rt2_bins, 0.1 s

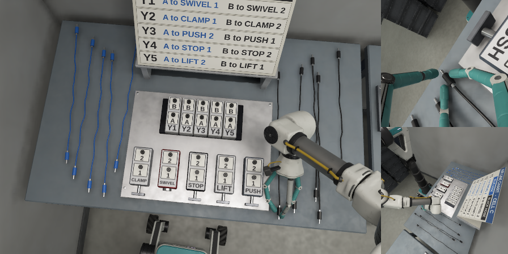R 349 -282 17, -76 -9 -64, 64 7 -77, 22, tips 0 -18 200, 14 7 199, -16 9 200. Base. Camera 304 -14 1083, 24 4 -97, 16 -99 -1

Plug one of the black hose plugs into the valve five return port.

0 128 128 127 128 128 128 238 128 132 126 123 125 126 133 125 126 128 128 128
